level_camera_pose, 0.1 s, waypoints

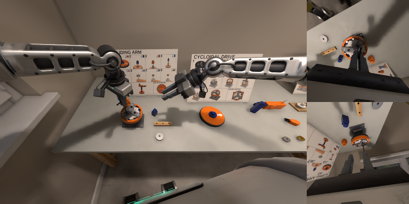R 52 323 328, -77 64 1, -1 0 -100, 28. L -137 354 305, -1 100 -1, -80 0 59, 5. Base. Head -14 49. Camera 530, 0 75 66, 100 0 0
R513581332423564501499500400028 L466588326499600499420500559005 B500500500 E500500

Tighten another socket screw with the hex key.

R513581332424565501499500400028 L466587326499600499422500562000 E502500
